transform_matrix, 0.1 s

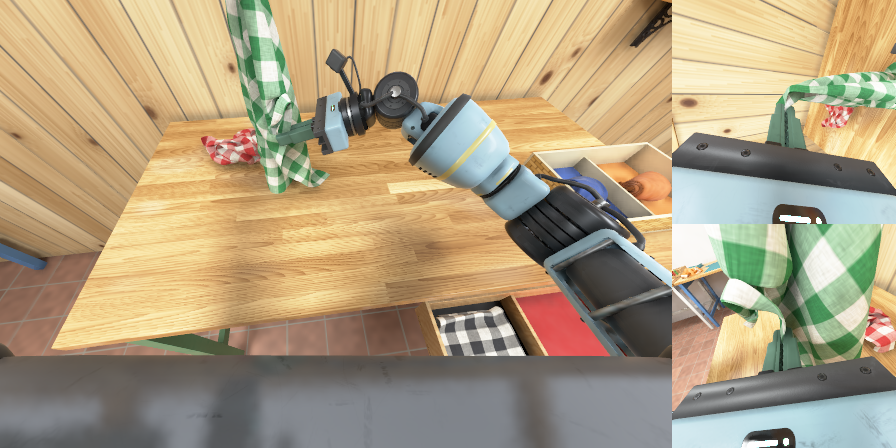R 584 100 992, 1 95 -31, 100 -1 0, 2. L 613 152 1293, 87 0 -50, -50 0 -87, 2. Base. Head 0 55. Camera 203 0 1248, 57 0 -82, 0 -100 0
right matrix: 0.002 1.000 0.007 0.584 0.314 -0.007 0.950 0.100 0.950 0.000 -0.314 0.992; gripper: 0.002
left matrix: -0.002 -0.501 0.865 0.613 -1.000 0.000 -0.003 0.152 0.001 -0.865 -0.501 1.293; gripper: 0.002
base: 0.000 0.000 0.000
head: 0.001 0.960

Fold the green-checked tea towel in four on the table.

right matrix: 0.001 1.000 0.008 0.584 0.314 -0.008 0.949 0.099 0.949 0.001 -0.314 0.992
left matrix: -0.002 -0.500 0.866 0.613 -1.000 0.000 -0.003 0.152 0.002 -0.866 -0.500 1.293; gripper: 0.000
